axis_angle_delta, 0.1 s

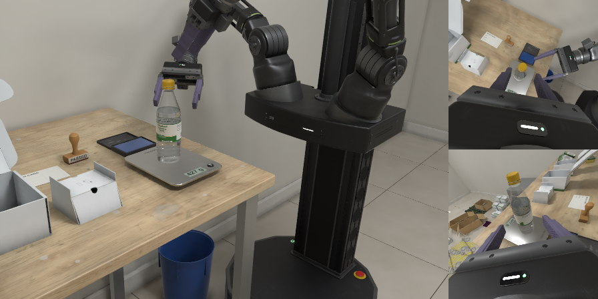R 494 -178 150, 72 54 -44, 61 -80 0, 96. L 557 -70 313, 14 -56 -82, -97 -23 -1, 58. Camera 1304 722 535, -69 -61 -40, -67 74 4

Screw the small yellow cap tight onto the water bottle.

right position: -0.2 -0.2 0.2; rotation: 0.68 -0.47 0.57 0.2
left position: 0.0 0.0 -0.1
